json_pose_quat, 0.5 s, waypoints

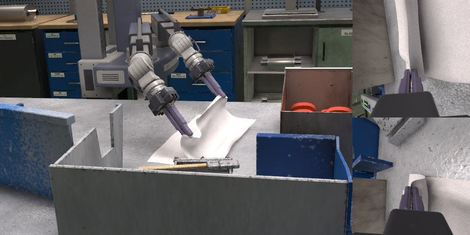R 411 -933 83, 64 -42 -64, -68 9 -73, 2. L 450 -557 82, 63 -42 -65, -68 10 -73, 2. Camera 699 -2167 550, -24 92 -31, 97 23 -5
{"right": {"position": [0.411, -0.933, 0.083], "rotation": [0.143, -0.545, 0.724, -0.397], "gripper": 0.002}, "left": {"position": [0.450, -0.557, 0.082], "rotation": [0.142, -0.543, 0.728, -0.394], "gripper": 0.002}}

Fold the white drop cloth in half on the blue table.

{"right": {"position": [0.398, -0.932, 0.071], "rotation": [0.118, -0.559, 0.731, -0.374], "gripper": 0.000}, "left": {"position": [0.438, -0.556, 0.071], "rotation": [0.121, -0.555, 0.734, -0.372], "gripper": 0.000}}
